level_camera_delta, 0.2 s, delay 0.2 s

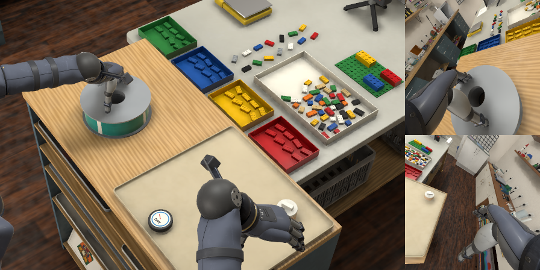R 144 1051 680, 0 100 0, 95 0 30, 96, tips 15 -12 123, 21 106 124, 4 106 125, -13 107 122, -28 104 102. L -213 1281 1313, 1 100 3, -31 3 -95, 96, tips 18 13 123, 21 -106 124, 2 -107 125, -13 -107 121, -28 -104 102. Camera 2218, 2 74 67, 100 -3 0

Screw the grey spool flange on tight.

R501501503500500500500 L501510499498511502493t495496501i500500500m504502501r500501500l501500500
